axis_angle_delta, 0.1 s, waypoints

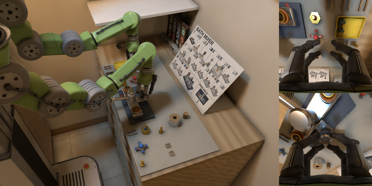R 558 39 95, 0 0 -100, 73 68 -1, 25, tips 19 -20 146, 18 21 146, -18 11 144, -18 -12 144. L 564 265 124, 0 0 -100, 0 100 0, 27, tips 19 22 146, 18 -22 147, -18 -21 146, -18 21 146. Base. Camera 280 -682 896, 22 66 -72, 95 -32 0

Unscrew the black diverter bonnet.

right position: 0.4 0.6 0.1; rotation: 0.02 0.00 1.00 24.0; gripper: 0.9; thumb: 0.0 2.2 -1.0; index: 0.0 -3.0 -1.5; middle: 0.0 -2.3 -1.3; ring: 0.0 2.3 -1.2
left position: 0.0 0.0 0.0; rotation: 0.88 -0.44 0.20 0.8; gripper: 2.6; thumb: 0.0 -0.1 0.0; index: 0.0 0.0 0.0; middle: 0.0 0.1 0.0; ring: 0.0 0.0 0.0
base: 0.0 0.1 0.0
